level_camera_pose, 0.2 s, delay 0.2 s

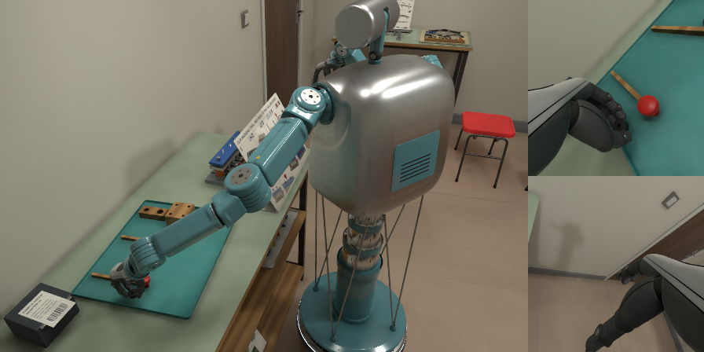R 234 656 1623, 0 100 0, -50 0 86, 96, tips 15 -12 123, 21 106 124, 4 106 125. L -384 859 710, 0 100 0, 94 0 -35, 18, tips 15 -28 124, 24 -60 125, 6 -62 126. Base. Camera 898, -2 57 82, 100 3 0
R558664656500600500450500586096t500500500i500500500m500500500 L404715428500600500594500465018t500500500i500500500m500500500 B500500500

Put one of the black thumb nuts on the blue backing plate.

L408708439500600500590500456003t501489497i499504499m500506498
